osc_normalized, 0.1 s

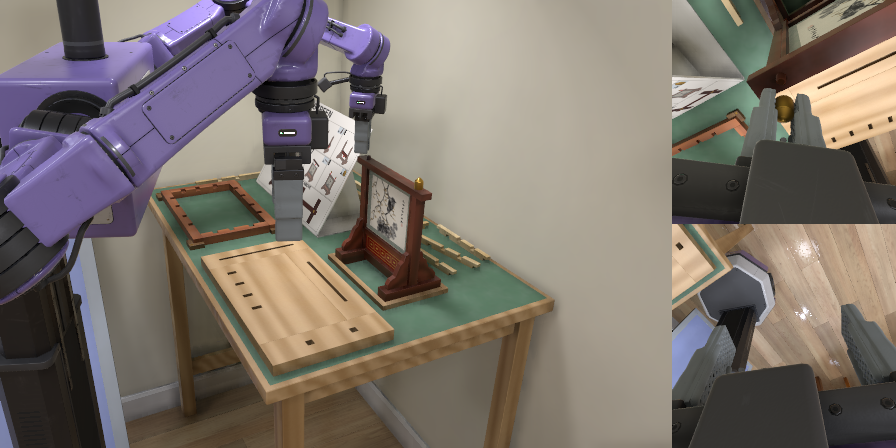R 349 -383 369, 0 0 -100, 0 -100 0, 94. L 544 217 251, -1 0 -100, -33 -94 0, 16. Base. Camera 318 -1022 653, 13 90 -43, 99 -13 3

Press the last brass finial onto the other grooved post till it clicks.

[0.000, 0.000, 0.000, 0.000, 0.000, 0.000, -1.00, 0.012, -0.002, -0.001, 0.000, 0.000, 0.000, 1.00, 0.000, 0.000, 0.000]
